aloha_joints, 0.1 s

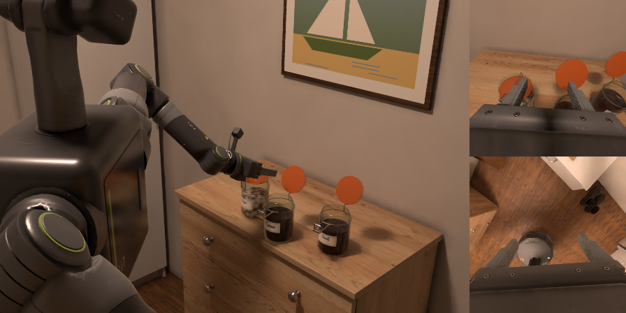R joints 48 11 67 13 -114 8, 641 -234 168, 0 0 -100, 0 -100 0, 110. L joints -46 87 107 -18 -49 127, 357 703 205, 64 65 -40, 72 -70 1, 72. Torso joints 936. Camera 360 -722 836, -6 92 -38, 100 6 0
[-0.796, 1.517, 1.868, -0.315, -0.850, 2.216, 0.65, 0.842, 0.196, 1.175, 0.235, -1.996, 0.140, 1.00, 0.936]

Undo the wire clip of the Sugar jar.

[-0.929, 1.468, 1.805, -0.629, -0.802, 2.468, 0.65, 0.841, 0.196, 1.176, 0.234, -1.996, 0.139, 1.00, 0.936]
